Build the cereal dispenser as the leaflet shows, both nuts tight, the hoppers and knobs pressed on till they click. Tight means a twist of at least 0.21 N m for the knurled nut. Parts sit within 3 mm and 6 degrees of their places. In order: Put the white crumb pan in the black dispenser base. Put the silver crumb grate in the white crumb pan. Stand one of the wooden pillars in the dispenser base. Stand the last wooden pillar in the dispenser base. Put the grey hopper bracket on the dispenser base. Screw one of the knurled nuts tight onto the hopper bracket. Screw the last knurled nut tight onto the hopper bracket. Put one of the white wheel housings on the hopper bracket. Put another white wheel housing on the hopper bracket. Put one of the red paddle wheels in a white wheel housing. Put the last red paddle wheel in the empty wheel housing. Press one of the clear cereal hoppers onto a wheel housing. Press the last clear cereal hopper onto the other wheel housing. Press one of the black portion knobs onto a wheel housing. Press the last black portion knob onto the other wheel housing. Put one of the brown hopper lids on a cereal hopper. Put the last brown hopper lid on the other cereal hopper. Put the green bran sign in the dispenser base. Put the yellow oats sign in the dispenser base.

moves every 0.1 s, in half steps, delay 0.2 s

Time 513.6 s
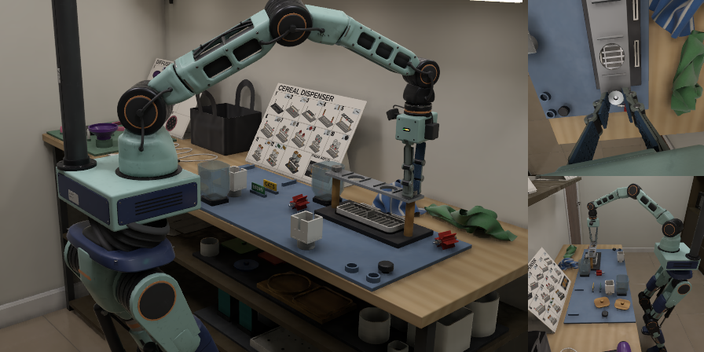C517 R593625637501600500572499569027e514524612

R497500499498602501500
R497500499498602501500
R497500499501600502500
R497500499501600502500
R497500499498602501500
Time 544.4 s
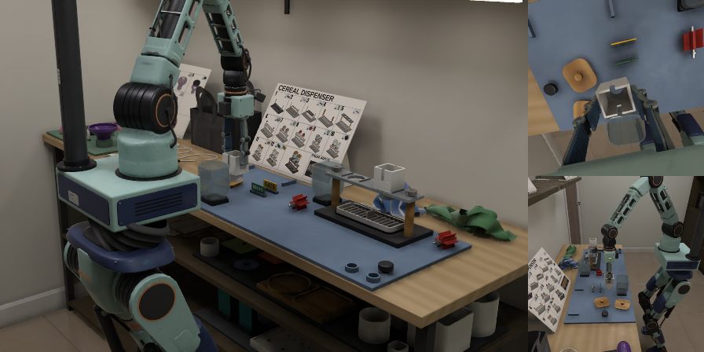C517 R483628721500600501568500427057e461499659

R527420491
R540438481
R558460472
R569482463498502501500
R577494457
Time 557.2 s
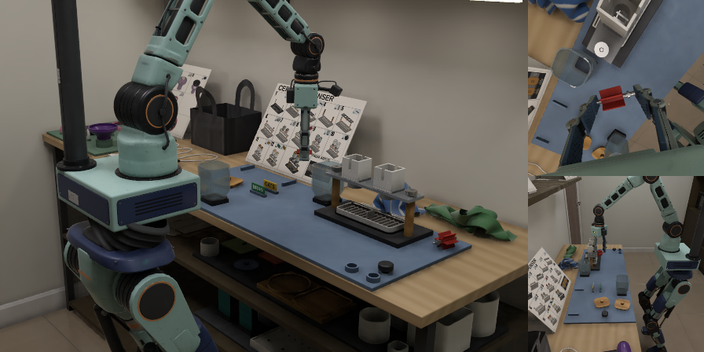C517 R531615686500600500497500400071e473495643

R513482495500464500500
R513482495500466500500
R514480496500466500500
R516480496500464500500
R516480496500464500500
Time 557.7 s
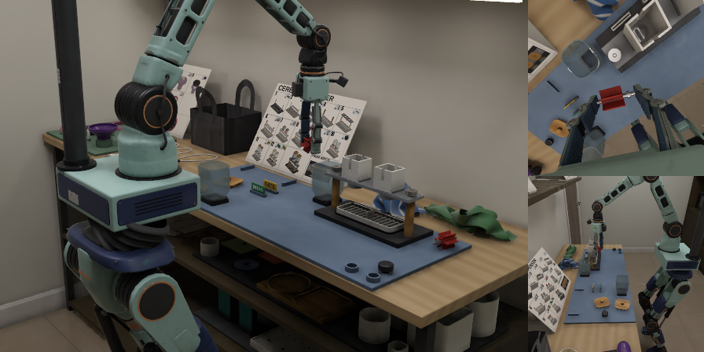C517 R534610685500600500531500405071e474494640

R516480496500464500500
R514482496500464500500
R516482496500462500500
R517484495500462500500
R519488494500464500500
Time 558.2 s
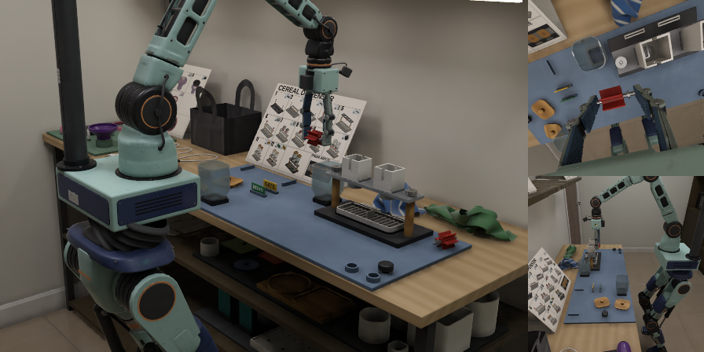C517 R538605684500600500561500421071e475494638

R518492492500464500500
R518498492500464500500
R520502492500464500500
R524502490500464500500
R524500490499464498500
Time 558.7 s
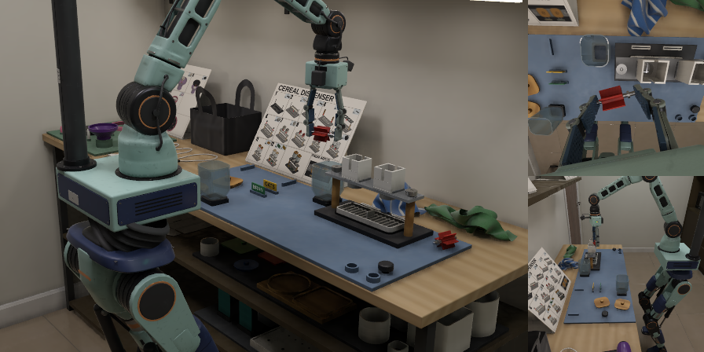C517 R543602682500600500585500447071e478495636

R524500490499464498500
R522504491500464500500
R522504491500464500500
R522502491500464500500
R522500491500464500500
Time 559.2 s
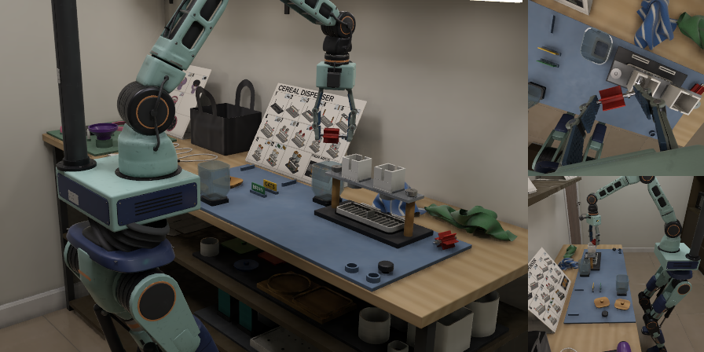C517 R550603680500600500598500479071e483498634

R522502491500464500500
R522502491502464499500
R522500491502464499500
R522500491500464500500
R522500491500464500500
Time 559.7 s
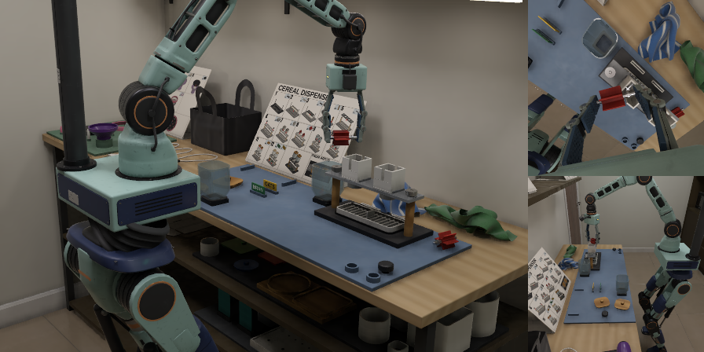C517 R556603678500600500599500513071e488500632

R522502491499464498500
R523502493499464498500
R523500493500466500500
R520502492500468500500
R515506494500476500500
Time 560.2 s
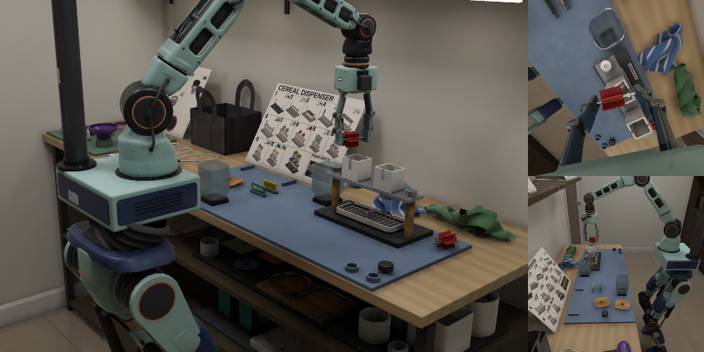C517 R562603675500600500589500546071e492503630

R509508496500484500500
R506514498500490500500
R502520499
R500522500
R500520500
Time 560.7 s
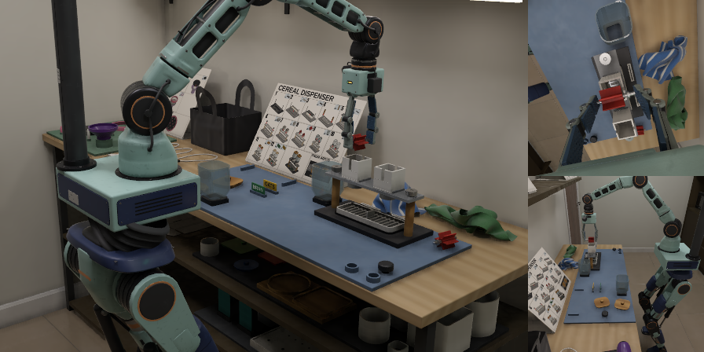C517 R565605674500600500578500563071e496505629

R500512500
hold
hold
R500500500
hold
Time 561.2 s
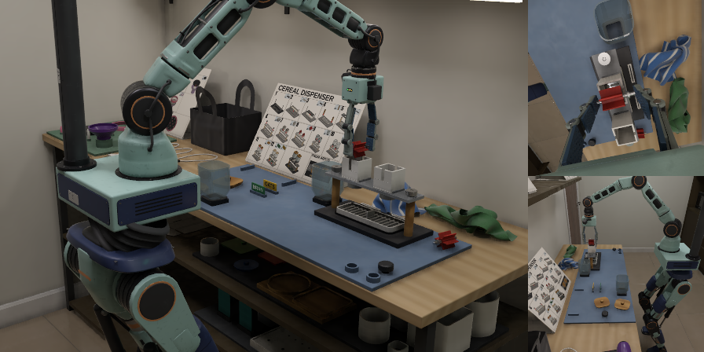C517 R565609674500600500578500563071e497507629

R500508500
R499514498500498500500
R499516498
R500516500
R500518500
R500518500
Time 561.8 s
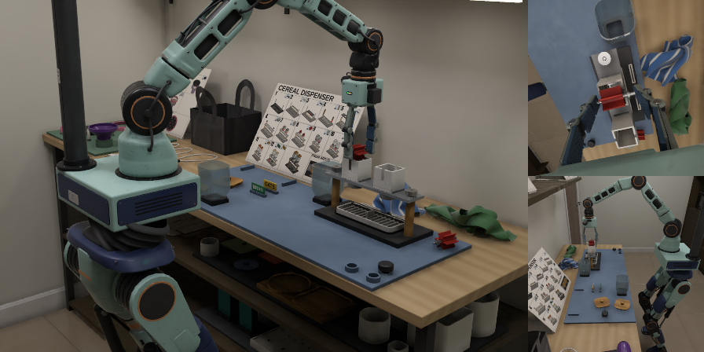C517 R565612674500600500577500564071e498507629

R500516500
R500514500
R500516500
R498516501
R498516501
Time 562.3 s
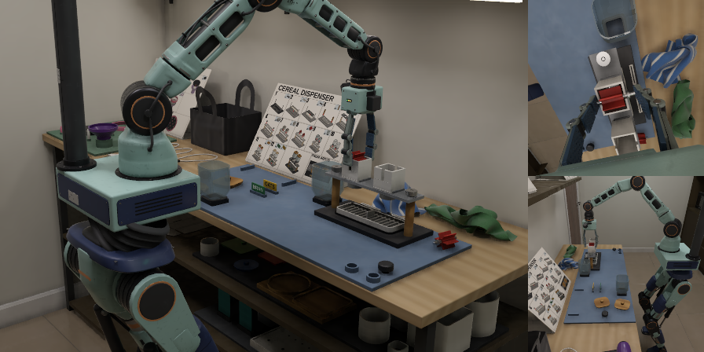C517 R565616674500600500577500564071e499509630

R500516500
R500516500
R500514500
hold
hold
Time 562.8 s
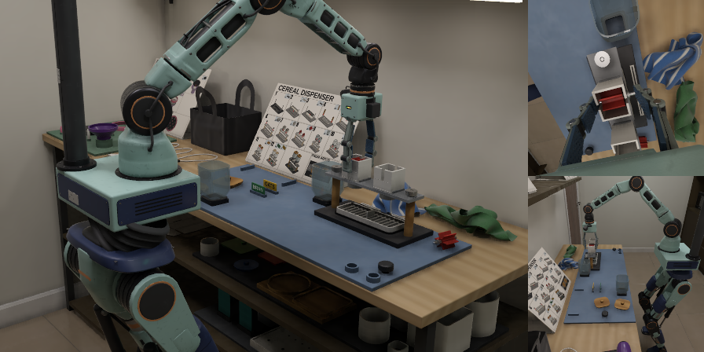C517 R565621674500600500577500564071e501510630

R501504502
hold
hold
R501504502500500500514
hold
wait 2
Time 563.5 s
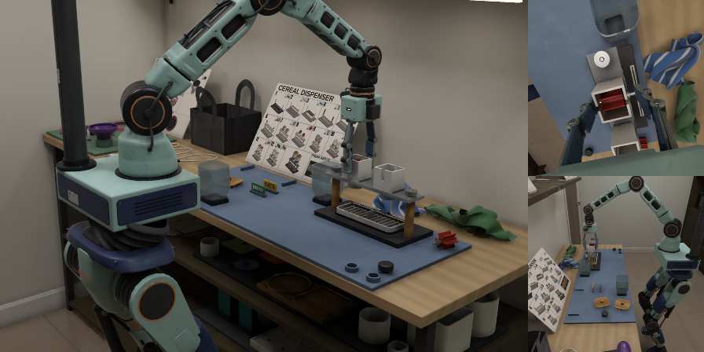C517 R565622674500600500577500564072e501510630

hold
hold
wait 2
R500482500
R500460500
R501438497
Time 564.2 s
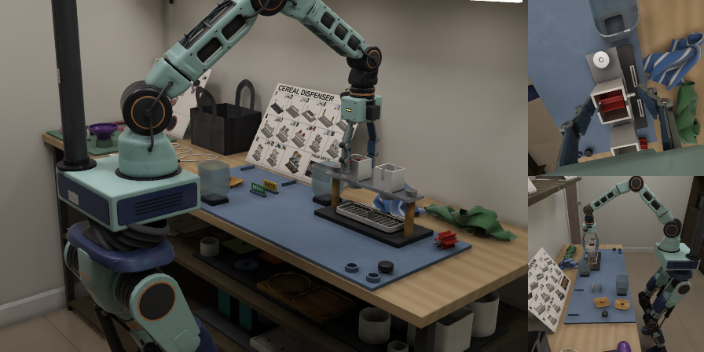C517 R565622674500600500577500564086e501511631

R506430493
R523440482
R537460474
R539480473
R530490479
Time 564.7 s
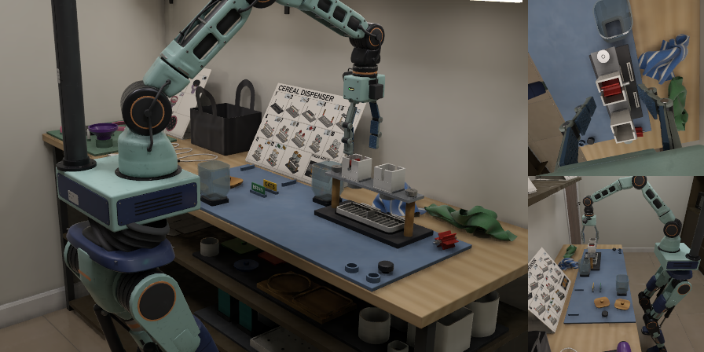C517 R567607672501600500577499564086e497507628

R514496488
hold
hold
R501500502
hold
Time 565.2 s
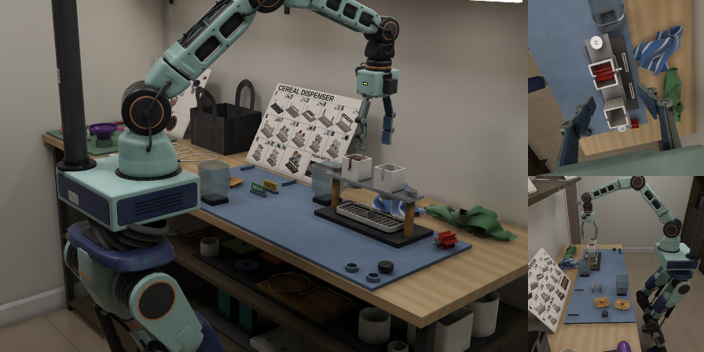C517 R574604668500600500577500564086e500509627

hold
B500496500
B500490500
B500483500
B500476500
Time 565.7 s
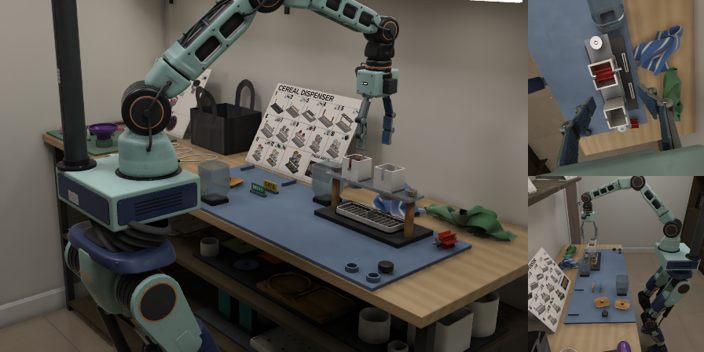C517 R574604668500600500577500564086e500509627

B500472500
B500469500
B500467500
B500467500
B500468500
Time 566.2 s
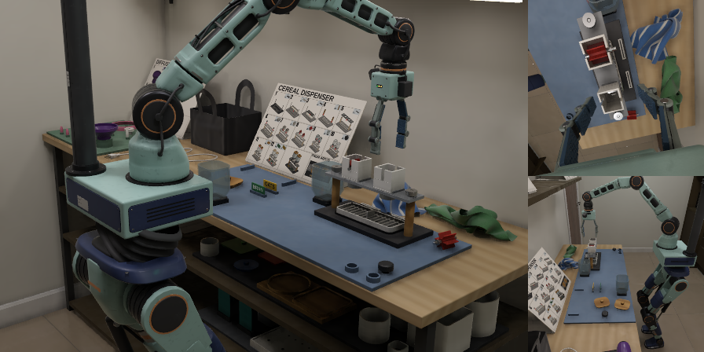C517 R582604657500600500577500564086e509509617

B501472500
B501476500
B500483500
B500490500
hold
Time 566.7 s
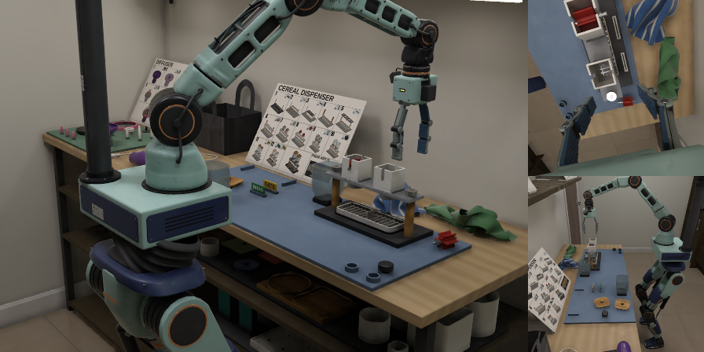C517 R593604645500600500577500564086e519509604

hold
hold
hold
hold
R512506488500500500506
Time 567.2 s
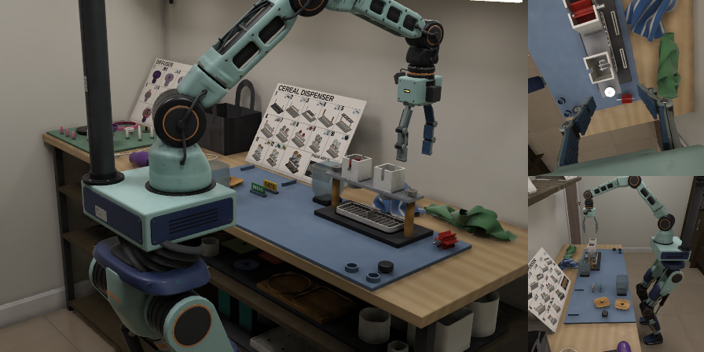C517 R595604643500600500577500564086e521509602

R527510471
R544516454
R552520444500500500496
R558530441
R554538447
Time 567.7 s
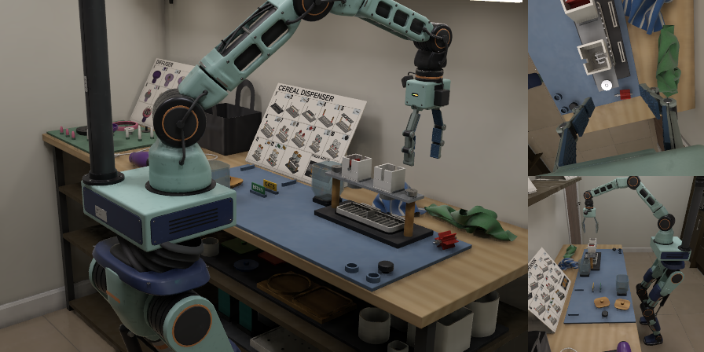C517 R600606638500600500577500564092e524512601

R540556462
R526572479
R512588493
R504596500
R501586502
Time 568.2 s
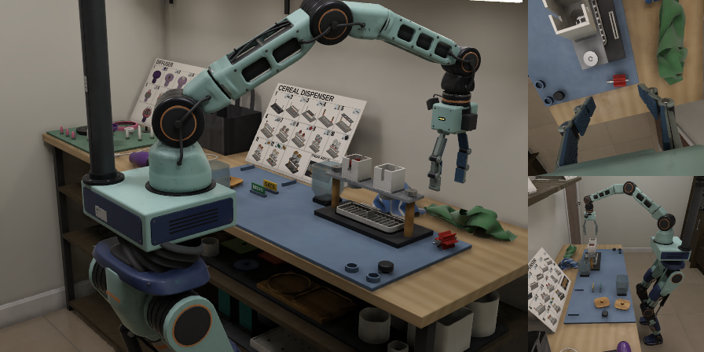C517 R612619626499600500577500564088e534523597

R500572500
R500558500
R499550498
R499540498
R499530498
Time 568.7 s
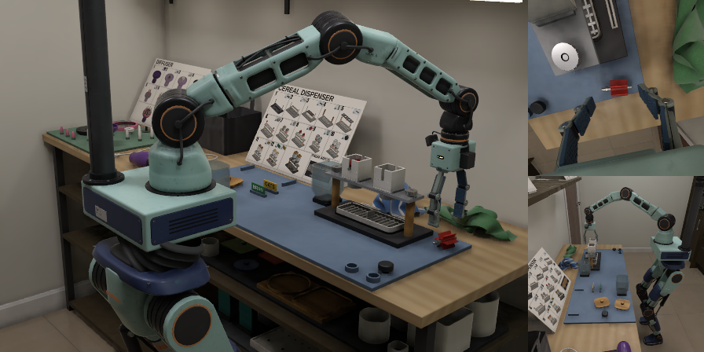C517 R613641626500600500577500564088e539533598

R500518500
R500506500
hold
hold
R500504500500506500500
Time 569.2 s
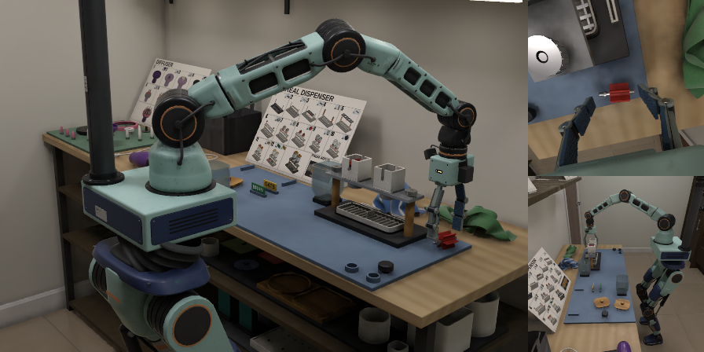C517 R613648626500600500577500564088e540536598

R501510502500510500500
R501516502500512500500
R502516499500512500500
R502516499500512500500
R500518500500512500500
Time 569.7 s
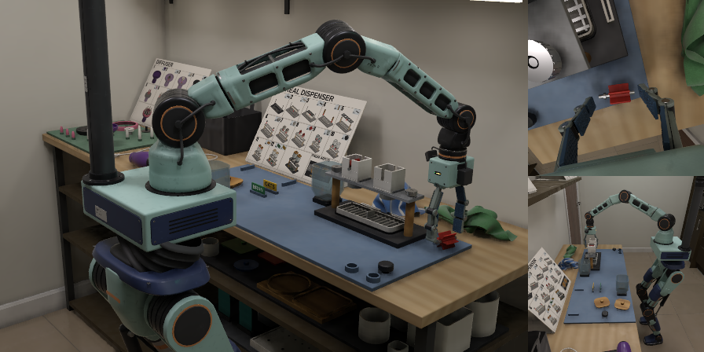C517 R613650626500600500581500559088e541537599

R498516501500512500500
R498512501500510500500
hold
R500502500
hold
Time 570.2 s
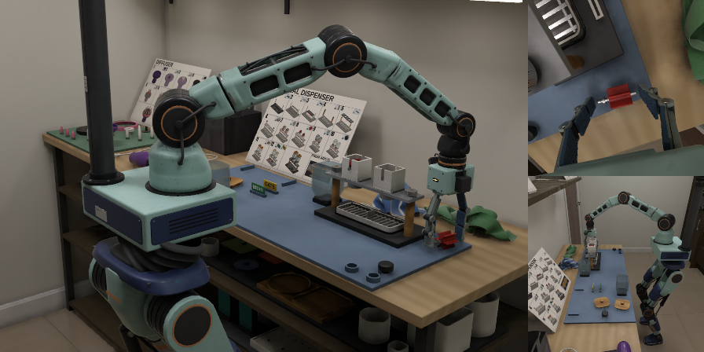C517 R613654626500600500587500550088e542539600

hold
R500500500500500500472
hold
hold
hold
hold
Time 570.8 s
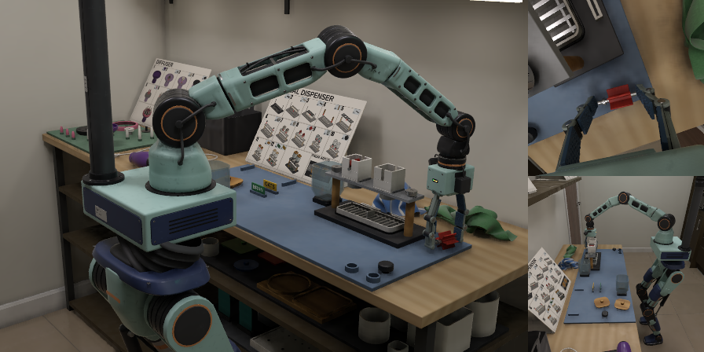C517 R613654626500600500587500549074e542539600

hold
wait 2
R502484499
R503468497
R503458497500504500500
R500454500500508500500
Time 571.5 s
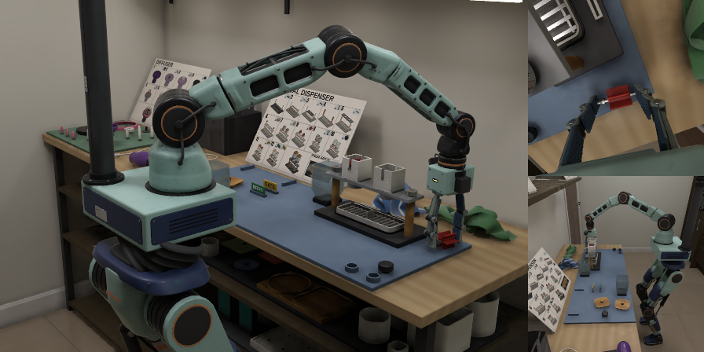C517 R613653626500600500587500549071e541539600

R501444502500516500500
R499432503500526500500
R498420501500532500500
R500416500500534500500
R500416500501536502500
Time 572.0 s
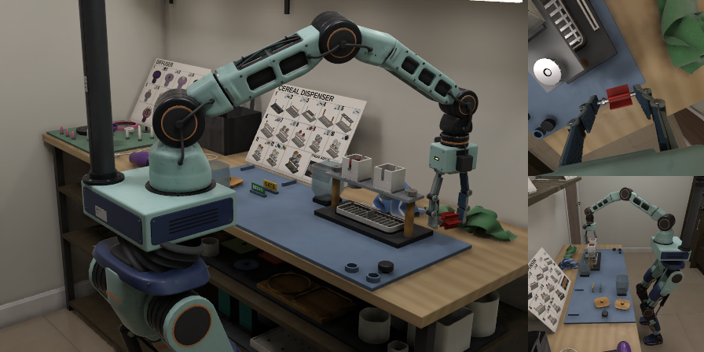C517 R613639626501600500593499538071e538531600

R497426499501536502500
R493444505500538500500
R490460508498536501500
R488474512499536503500
R488482512500536500500
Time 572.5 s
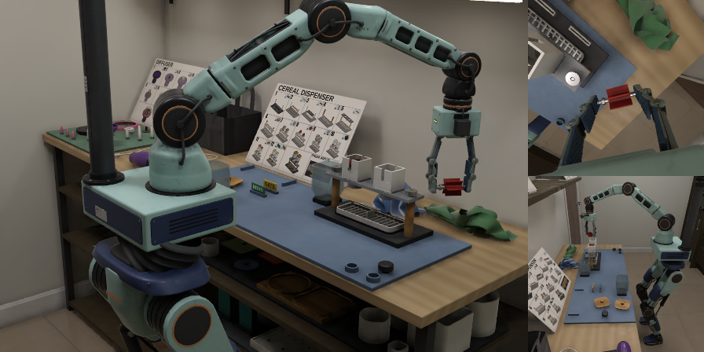C517 R613618626501600501600499505071e532522601

R485484511500538500500
R484482513500536500500
R486480512500536500500
R486482512500536500500
R488480512500536500500
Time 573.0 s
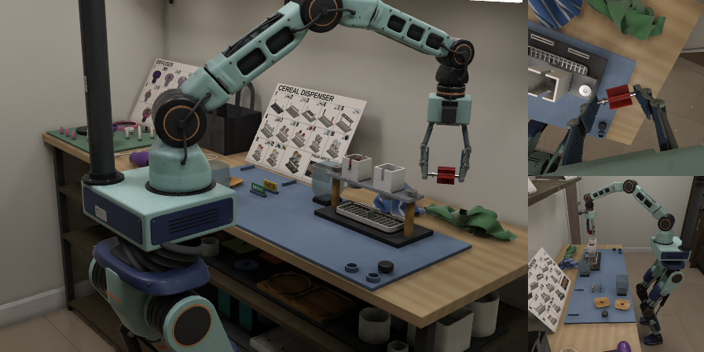C517 R609612629500600500596500471071e528517604

R486482512501536502500
R486482512501536502500
R487482510500536500500
R488482512500536500500
R488482512500536500500
